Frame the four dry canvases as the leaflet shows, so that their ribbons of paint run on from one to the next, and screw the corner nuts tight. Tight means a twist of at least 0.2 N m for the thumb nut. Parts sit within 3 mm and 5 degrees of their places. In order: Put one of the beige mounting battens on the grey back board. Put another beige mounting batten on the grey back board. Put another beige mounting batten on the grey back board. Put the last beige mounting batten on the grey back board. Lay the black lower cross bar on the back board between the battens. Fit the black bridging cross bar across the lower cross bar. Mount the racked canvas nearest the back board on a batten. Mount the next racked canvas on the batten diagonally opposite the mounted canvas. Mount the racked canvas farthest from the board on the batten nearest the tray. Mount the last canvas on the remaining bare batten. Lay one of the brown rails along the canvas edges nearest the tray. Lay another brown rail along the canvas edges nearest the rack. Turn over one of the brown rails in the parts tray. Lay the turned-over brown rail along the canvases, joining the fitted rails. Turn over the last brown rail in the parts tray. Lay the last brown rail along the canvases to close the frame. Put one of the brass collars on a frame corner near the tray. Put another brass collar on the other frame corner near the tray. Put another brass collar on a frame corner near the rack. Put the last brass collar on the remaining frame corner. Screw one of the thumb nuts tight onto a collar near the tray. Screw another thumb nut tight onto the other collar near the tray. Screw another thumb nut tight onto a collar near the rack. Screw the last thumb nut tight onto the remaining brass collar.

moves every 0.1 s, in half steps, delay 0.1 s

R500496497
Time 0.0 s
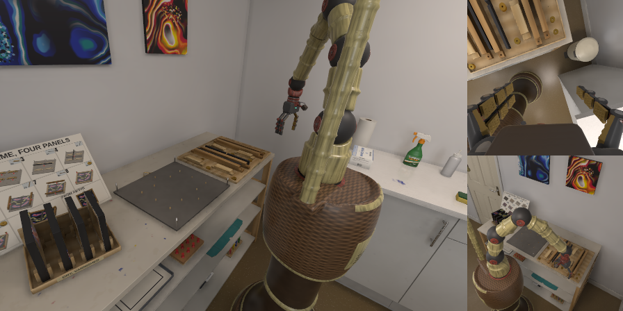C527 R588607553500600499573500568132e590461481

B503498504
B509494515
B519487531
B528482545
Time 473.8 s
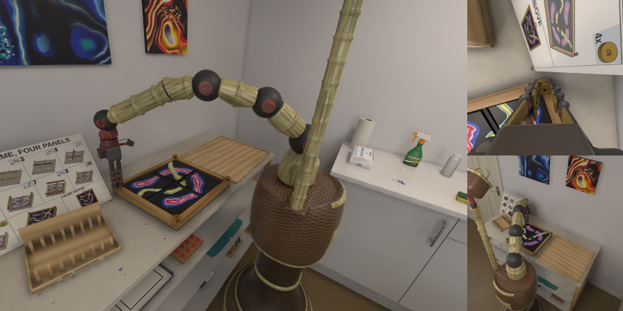C527 R386648456500600500447500585024e483535456

R504496499498626501500
R504496499498626501500
R503496501498628501500
R503496501497628499500
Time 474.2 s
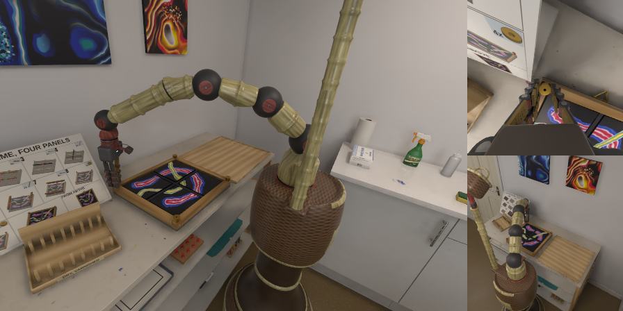C527 R386648456500600500531500595024e483535456

R503496501498628501500
R503496501498626501500
R502496499498626501500
R502496499498626501500
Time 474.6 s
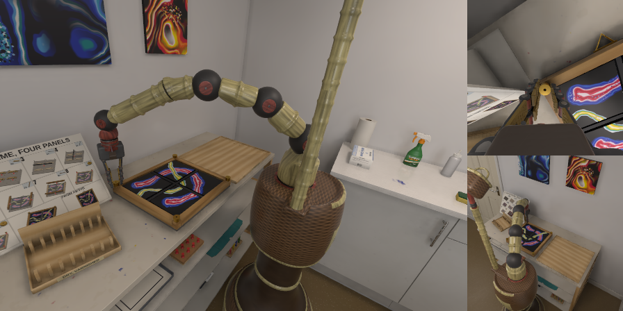C527 R386648456500600500588500547024e483535456

R502496499499628503500
R502496499499628503500
R503496501499628503500
R503496501499626503515
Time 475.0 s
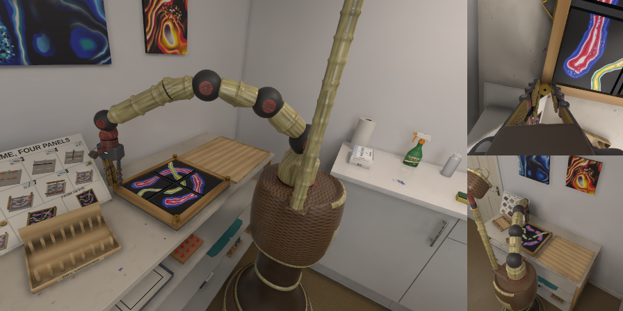C527 R386648456500600500592500462024e482535456

R503496501499626503509
R503496501498620501500
R503496501500580500500
hold
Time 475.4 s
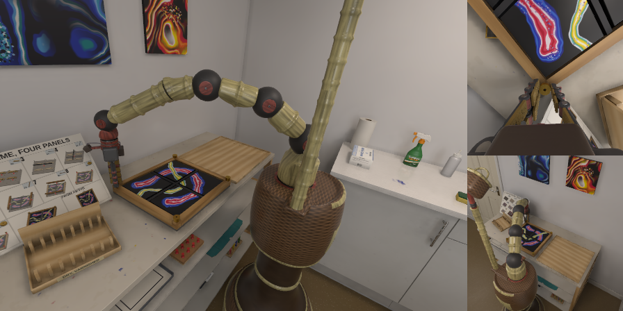C527 R386649456501600500530500405030e482536456

R503496501
hold
hold
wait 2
R503496501501452502500
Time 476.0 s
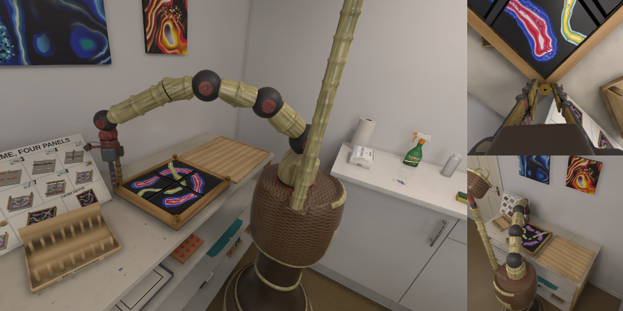C527 R386649456501600501528500404033e482536456

R503496501501404502500
R504494499500376500500
R506496501500374500500
R504496502500372500500
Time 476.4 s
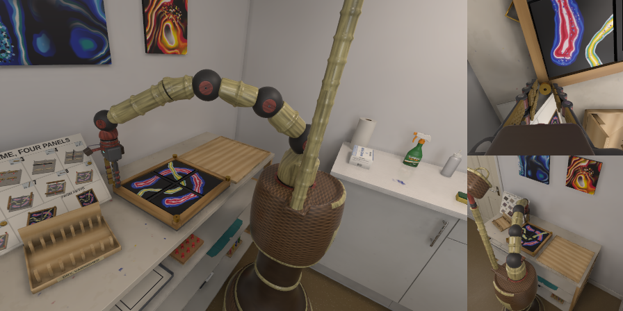C527 R386648455500600501579500439033e483535456

R504496502500372500500
R503496501500372500500
R504496499500374500500
R504496499501374502500
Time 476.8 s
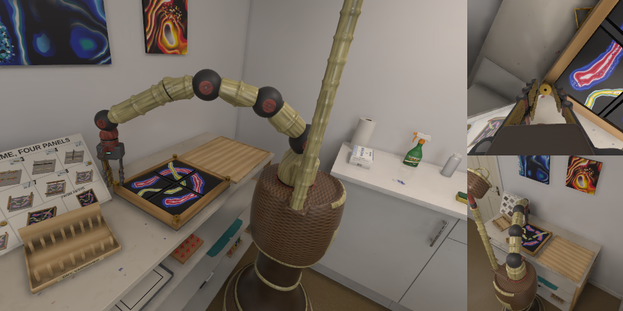C527 R386649456500600500594500533033e483535456

R503496501501374502500
R503496501500372500500
R504496502502372499500
R504496502502374499500
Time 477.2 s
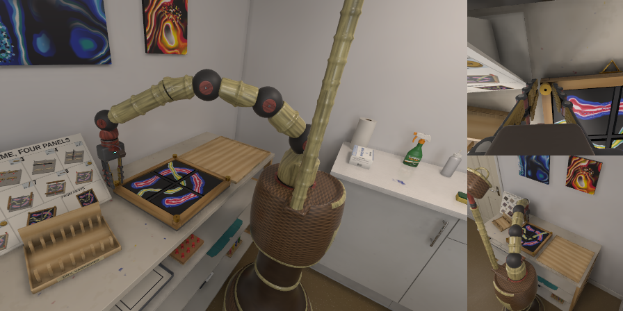C527 R386649456500600499535501594033e483535456

R503496501501374502500
R503494501501374502500
R504494499501372502500
R504496499500372500500
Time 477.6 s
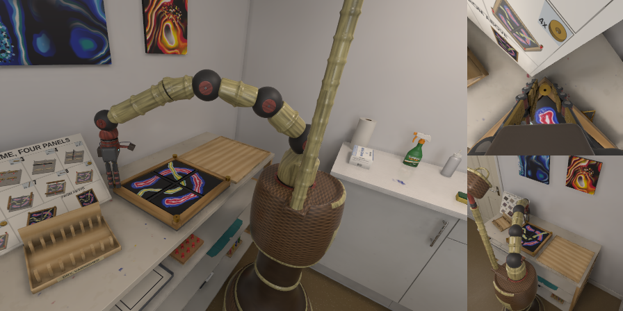C527 R386648456500600500450500587033e483535456

R504498499500374500500
R503496501500374500500
R503494501501374502500
R503494501501372502500
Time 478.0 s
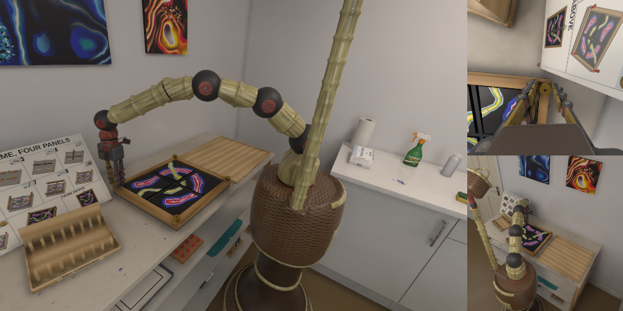C527 R386649456501600499402501518033e482536456

R504496502501374502500
R503496501502374499500
R503496501502374499480
R503496501500372500500
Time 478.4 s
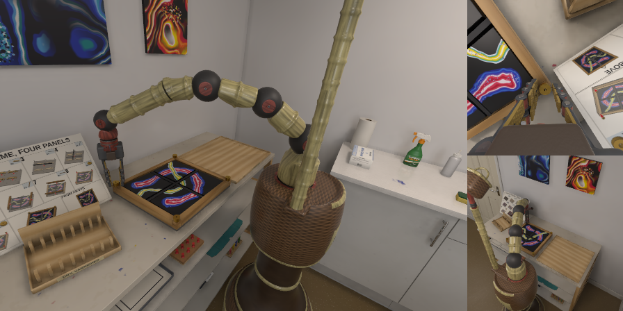C527 R386649456501600501423501436033e482536456

R506496501499380503500
R506494501501422502500
R504494499500476500500
R503496501500544500500
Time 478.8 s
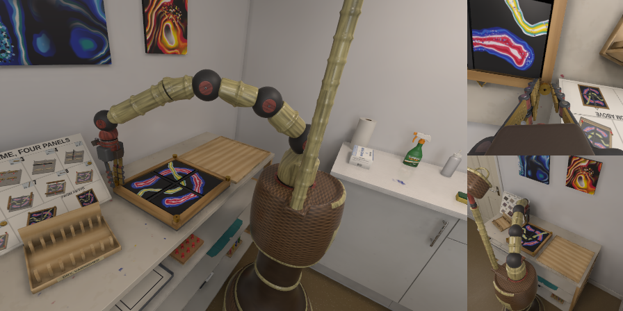C527 R386649455501600501469501405025e482536456

R503496501498594501500
R504496502498622501500
R504496502498626501500
R504496502500628500500
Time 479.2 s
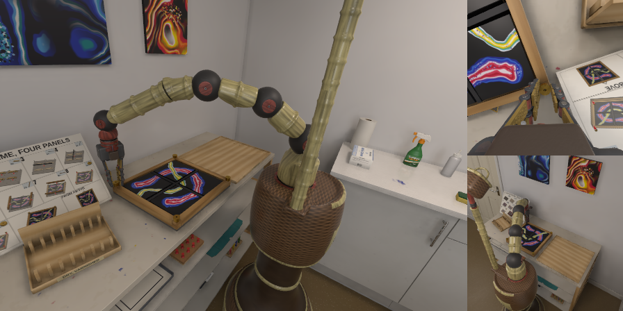C527 R386649455501600500413501450024e482536456

R504496502500628500500
R504496502498628501500
R504496502498626501500
R506496501498626501500
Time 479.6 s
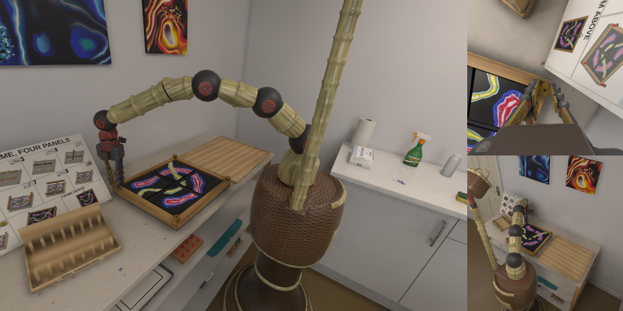C527 R386649456500600500406500535024e482536456

R504496499500626500500
R504496499498628501500
R504496499498628501500
R504496499497628499500
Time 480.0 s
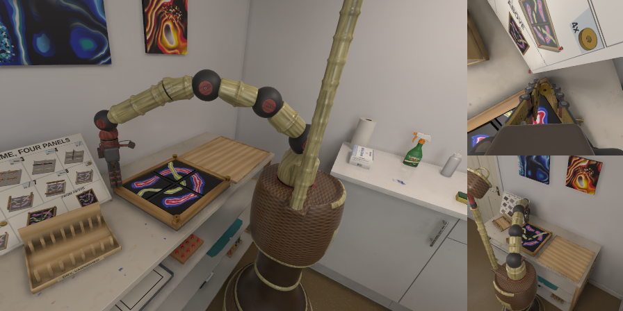C527 R386649456500600500467500594024e483535456

R504496499497626499500
R504496499497626499500
R504496499498628501500
R504496499498628501500
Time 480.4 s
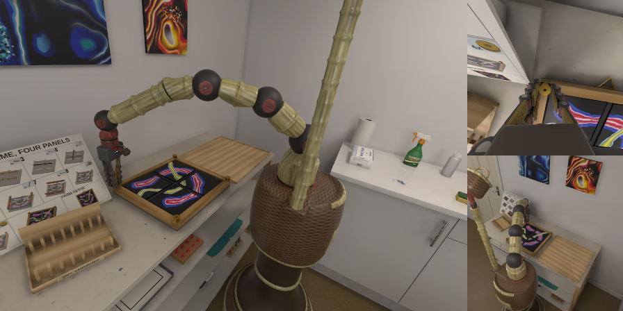C527 R386649456500600500551500586024e483535456

R504496499498628501500
R502496499498626501500
R502496499498626501500
R502496499498628501500
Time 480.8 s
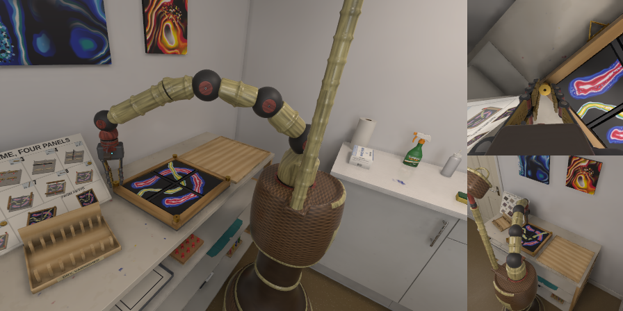C527 R386649456500600501599499516024e482536456

R502496499499628503500
R502496499499628503500
R502496499499626503514
R503496501499628503509
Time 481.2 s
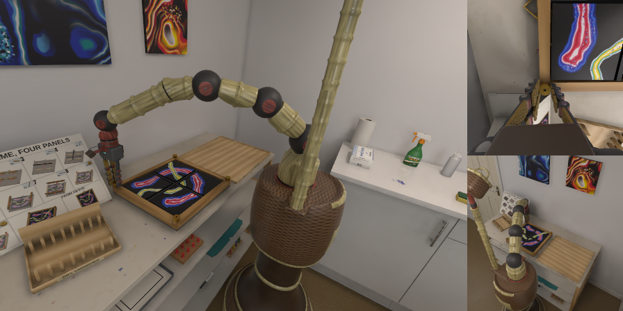C527 R386649456501600501582500443024e482536456

R501496502499620503500
R501496502499578503500
R501496502499532503500
hold
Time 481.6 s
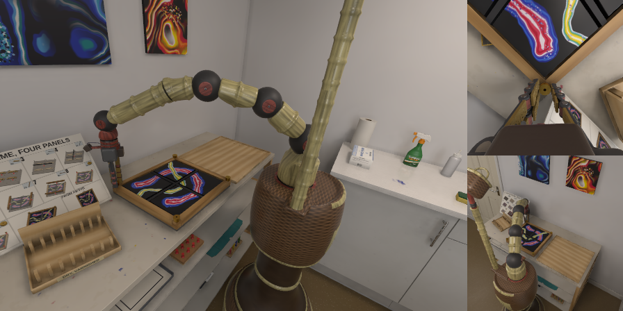C527 R386649456500600501529500404029e482536456

hold
R504494499500500500500
hold
hold
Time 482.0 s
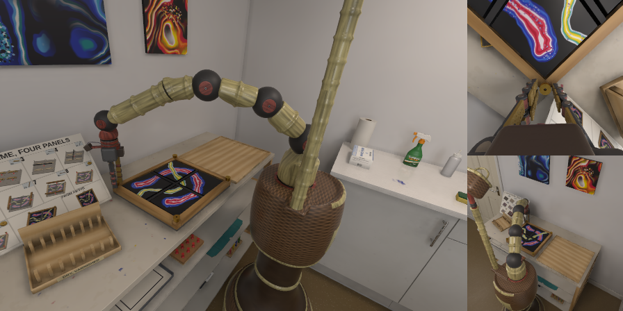C527 R386649456500600500528500404033e483535456

hold
R504496502500452500500
R504496502500402500500
R503496501501374502500
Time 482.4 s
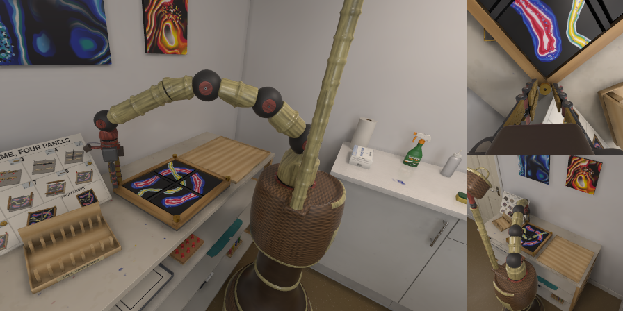C527 R386649456500600500556500417033e483535456

R503496501501374502500
R504496499500374500500
R506496501502374499500
R503496501500372500500
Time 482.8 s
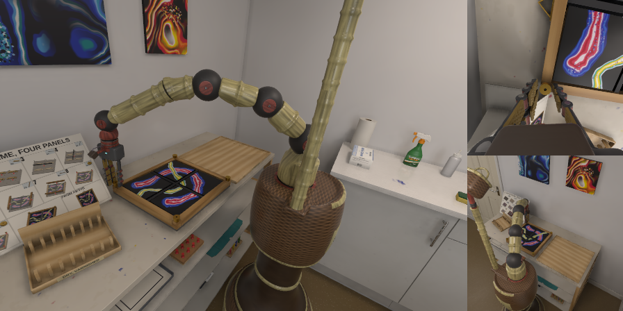C527 R386649456500600500599500489033e483535456

R503496501500372500500
R504496502500374500500
R506496501501374502500
R504494499501372502500
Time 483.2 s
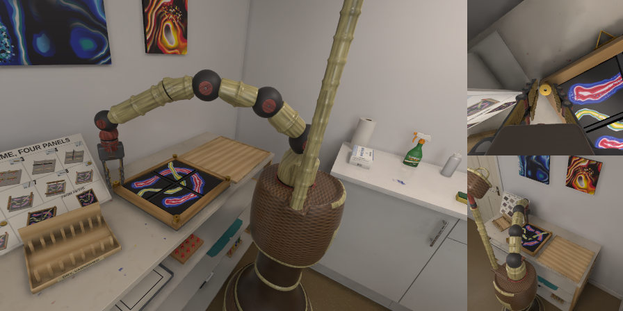C527 R386649456500600500572501570033e483535456

R504494499500372500500
R503496501502374499500
R504498502502374499500
R503496501501372502500
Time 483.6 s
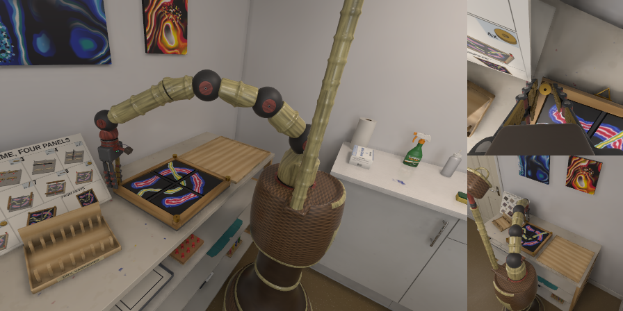C527 R386649456500600500503500600033e483535456

R503494501501372502500
R503494501501374502500
R503496501500374500500
R503496501500374500500
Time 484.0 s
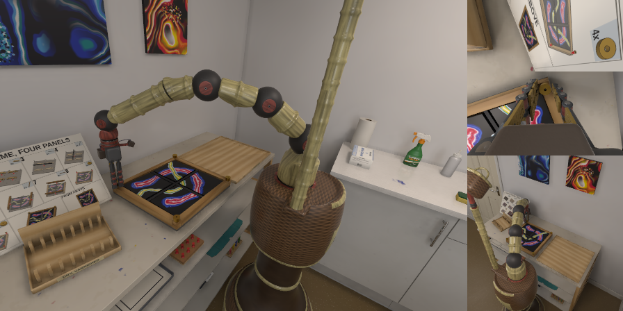C527 R386649456500600500425500566033e483535456

R503496501500374500500
R504496499501372502500
R504496499501372502500
R504494502501374502500
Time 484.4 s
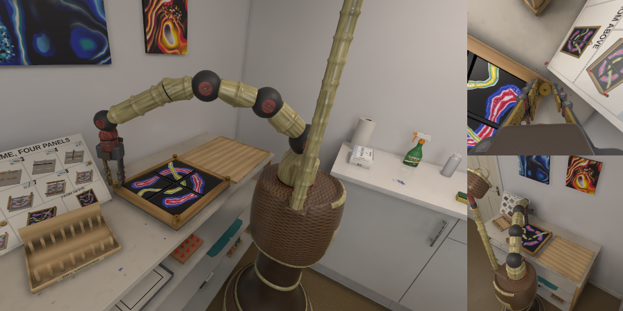C527 R386649456501600500401500484033e482536456

R503494501502374499467
R503496501502374499500
R504498499500380500500
R504496502500422500500
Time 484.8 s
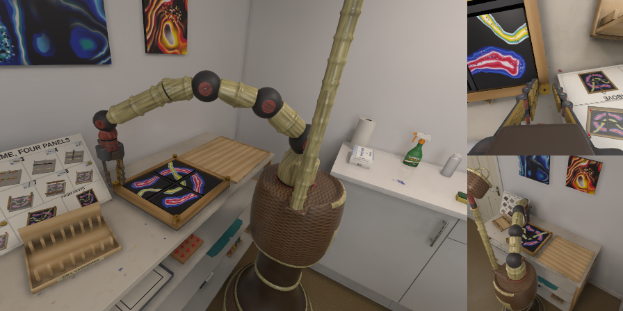C527 R386649455501600501457501410033e482536456

R504494502498474501500
R503494501500542500500
R503496501500594500500
R504496499500622500500
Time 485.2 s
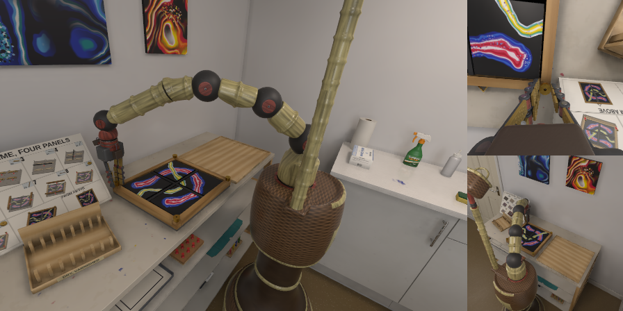C527 R386649456501600501452501412025e482536456

R504496499498626501500
R503496501498626501500
R503496501498626501500
R503496501500628500500
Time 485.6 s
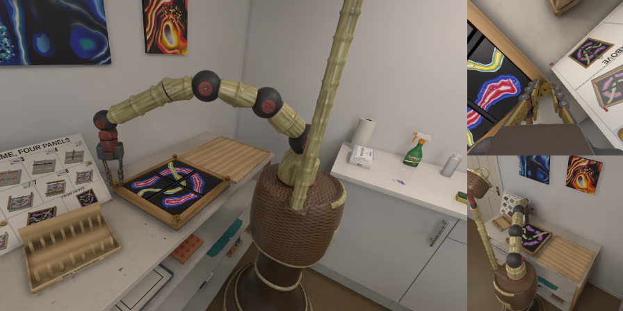C527 R386649456501600500402501480024e482536456

R503496501500628500500
R503496501498626501500
R503496501498626501500
R503496501498626501500
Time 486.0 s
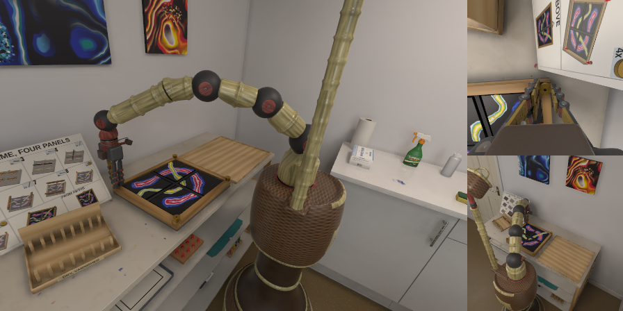C527 R386649456500600500429501570024e482536456

R503496501500626500500
R503496501500626500500
R503496501498628501500
R503496501498628501500
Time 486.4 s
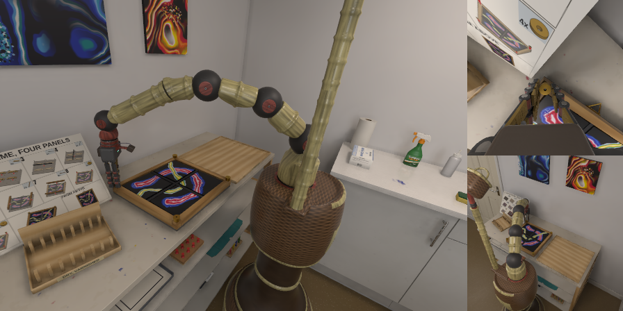C527 R386649456500600500508500600024e482536456

R503496501498626501500
R503496501498626501500
R503494501498628501500
R503494501498628501500
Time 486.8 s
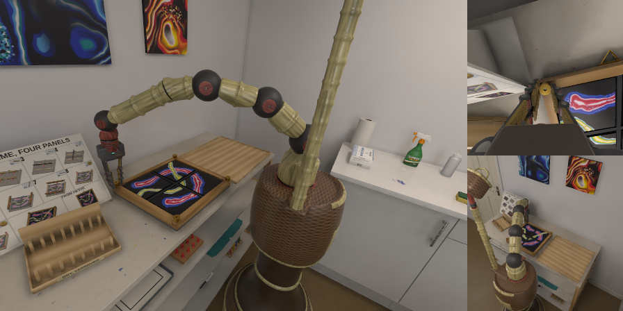C527 R386649456500600500581500559024e482536456

R503494501498630501500
R503496501498630501500
R502494499500624500500
R501494502500602500500
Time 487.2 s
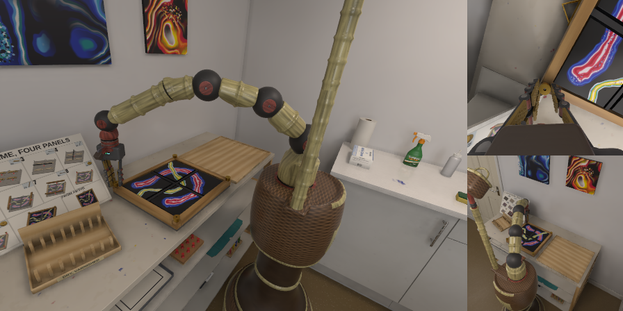C527 R386649455500600500599500486024e483535456

R504496502501574502500
R504494502499542503500
hold
hold
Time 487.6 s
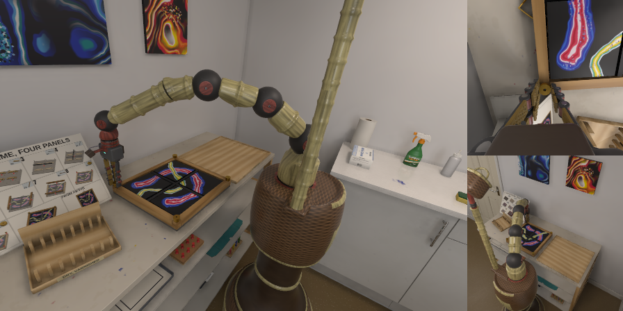C527 R386649456500600500584500446024e483535456

hold
R501494502500516500500
R501494502500528500500
R501494502501524502500
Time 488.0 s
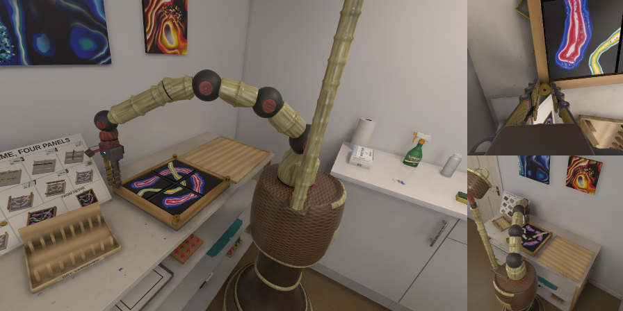C527 R386649455501600500578500438024e482536456

hold
hold
hold
R501494502500516500500
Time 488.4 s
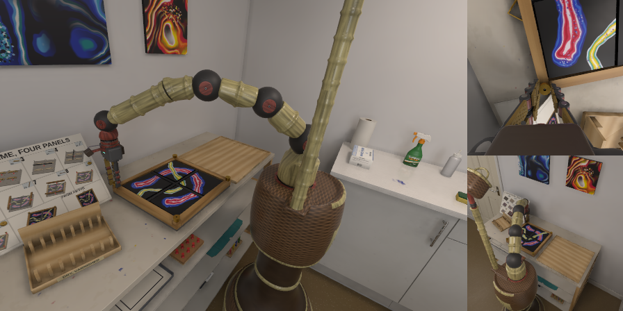C527 R386649455500600501576500435024e483535456

R501494502500528500500
R501494502499524503500
R504494502499510503500
hold
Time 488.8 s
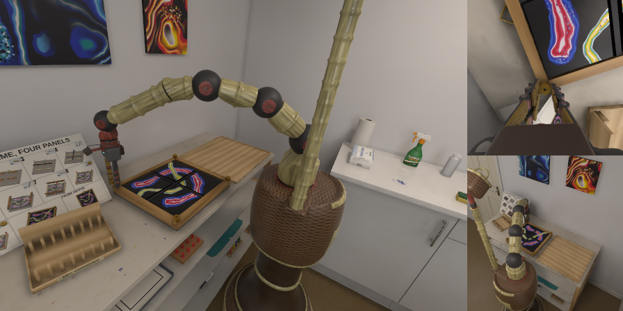C527 R386649455500600500566500425024e482536456

hold
R504494502500500500514
R504494502500500500509
hold
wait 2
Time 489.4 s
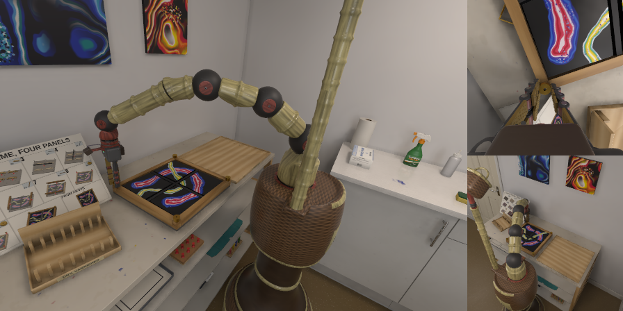C527 R386649456500600500566500425027e483535456

hold
hold
hold
hold
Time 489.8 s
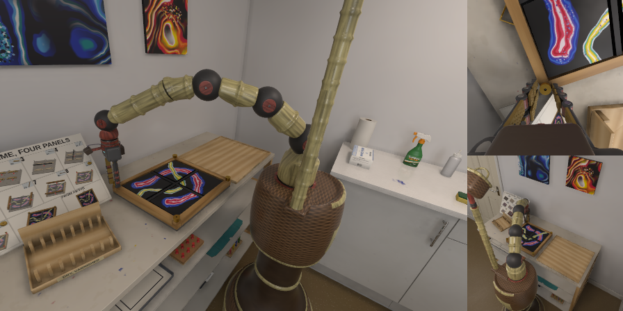C527 R386649456500600500566500425033e483535456

R503496501500454500500
R503496501503406501467
R503496501501380502500
R504496499500386500500
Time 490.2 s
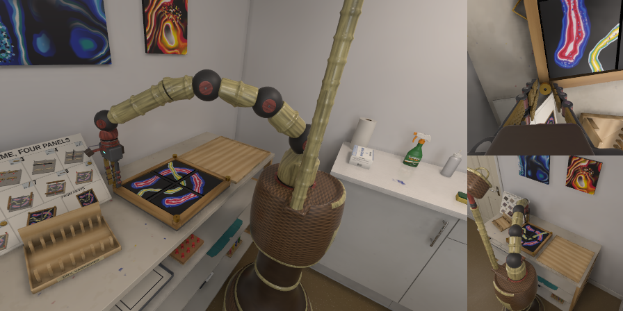C527 R386649456500600500585500448033e483535456

R504496502500424500500
R504496502500474500500
R501496502500534500500
R501496502500576500500
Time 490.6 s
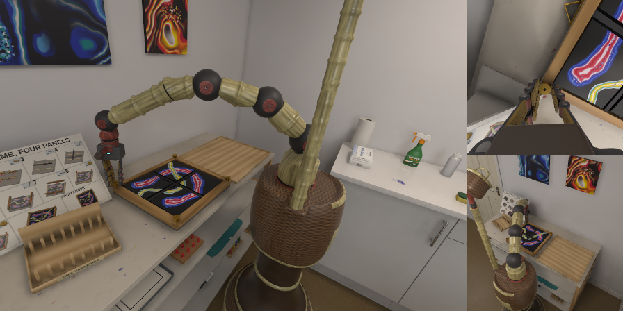C527 R386649455500600500600500499025e483535456

R501496502500598500500
R504496502501600502500
R504494502500588500500
R501494502500568500500
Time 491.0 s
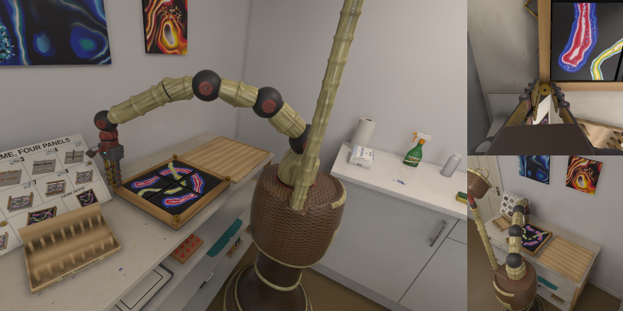C527 R386649456500600500584500445025e483535456

R501494502498540501500
hold
R504494502501504502500
hold
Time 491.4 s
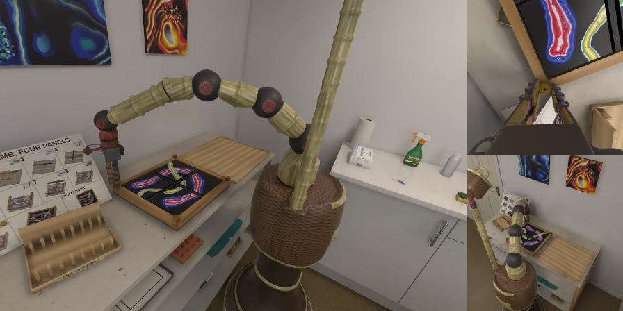C527 R386649455500600500563500422024e483535456

hold
hold
R504494502500516500500
R504494502500528500500
